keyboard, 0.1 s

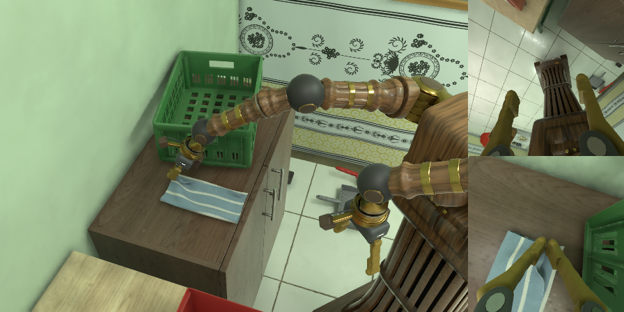R -198 1002 892, -50 86 4, 25 10 96, 1. L 248 816 512, 0 100 0, -43 0 90, 100. Camera 1048, -1 72 69, 100 1 0

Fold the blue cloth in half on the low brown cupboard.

R> z10
